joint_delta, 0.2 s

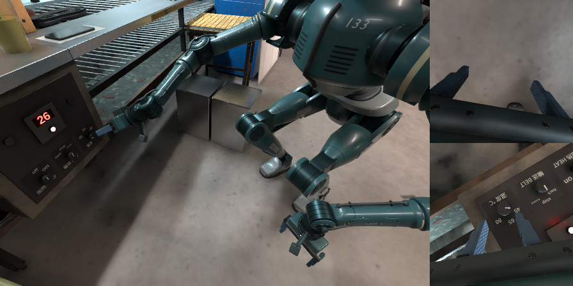R joints 66 30 -89 57 9 -54 -62, 717 -337 460, 76 -44 -48, 62 71 33, 49. L joints 0 44 -39 102 34 -73 37, 295 274 240, 0 0 -100, 0 -100 0, 110. Torso joints 6. Camera 671 345 935, -38 -62 -68, -86 51 3

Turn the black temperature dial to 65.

R500500501488507523492500
